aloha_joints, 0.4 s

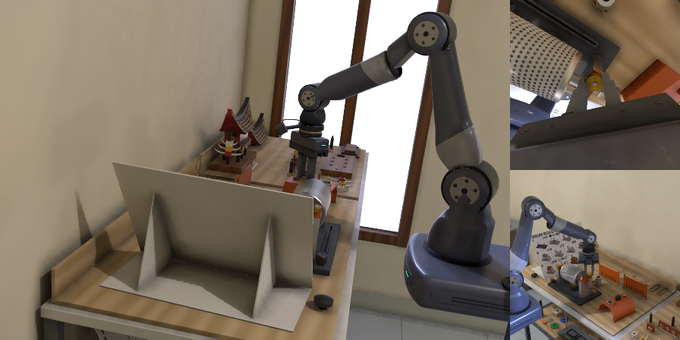R joints 21 29 91 0 60 -66, 458 -151 163, 0 0 -100, 71 -71 0, 25. Torso joints 473. Base. Camera 350 1411 634, 15 -95 -28, -98 -18 9
[0.361, 0.506, 1.589, -0.002, 1.048, -1.144, 0.23, 0.473, 0.000, 0.000, 0.000]

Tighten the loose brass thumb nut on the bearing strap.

[0.360, 0.509, 1.587, 0.002, 1.047, -0.292, 0.18, 0.473, 0.000, 0.000, 0.000]
